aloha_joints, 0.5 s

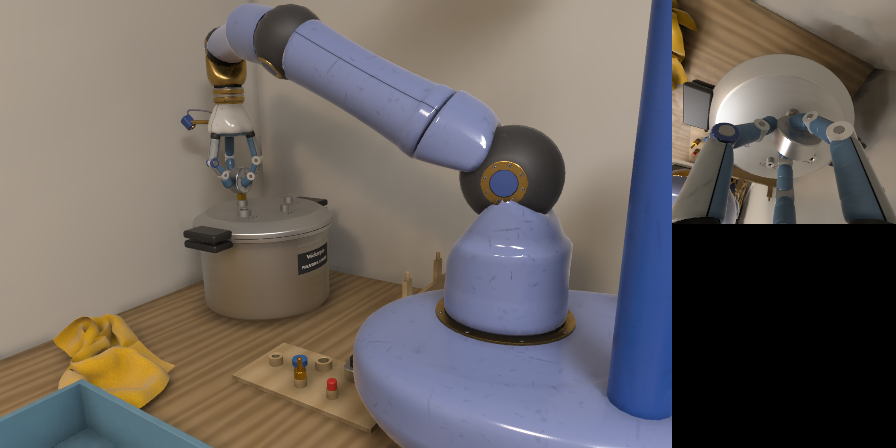R joints 6 58 -59 52 47 89 64, 586 -285 245, 0 0 -100, -37 -93 0, 20, tips 0 -17 146, 17 6 145, -15 11 146. Torso joints 595. Base. Camera 46 616 413, 33 -91 -25, -94 -34 -3
[0.102, 1.017, -1.033, 0.902, 0.815, 1.555, 1.111, 0.14, 0.000, -0.017, 0.146, 0.017, 0.006, 0.145, -0.015, 0.011, 0.146, 0.595, 0.000, 0.000, 0.000]

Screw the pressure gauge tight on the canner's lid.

[0.101, 1.037, -1.079, 0.881, 0.857, 1.575, 1.259, 0.03, 0.000, -0.003, 0.139, -0.004, 0.006, 0.137, 0.000, -0.002, 0.137, 0.594, 0.000, 0.000, 0.000]
